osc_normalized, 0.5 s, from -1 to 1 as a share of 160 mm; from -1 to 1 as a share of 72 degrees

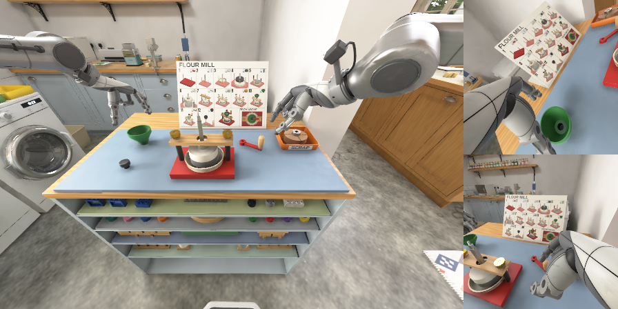R 519 -112 183, 0 58 -82, 100 -1 0, 28, tips 14 20 134, 17 81 135, 6 47 80, -11 44 71. L 661 372 132, 0 0 -100, -86 50 1, 104, tips 9 10 133, 25 -110 136, 7 -112 135, -11 -43 71. Camera 140 2 382, 77 1 -63, 2 -100 0

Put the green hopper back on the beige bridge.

[0.000, 0.000, 0.000, 0.000, 0.000, 0.000, 0.45, 0.000, 0.000, 0.000, 0.000, 0.000, 0.000, 0.000, 0.000, 0.000, 0.000, 0.000, 0.000, -0.003, 0.002, -0.150, 0.000, 0.000, 0.000, -1.00, 0.000, 0.000, 0.000, 0.000, 0.000, 0.000, 0.000, 0.000, 0.000, 0.000, 0.000, 0.000]
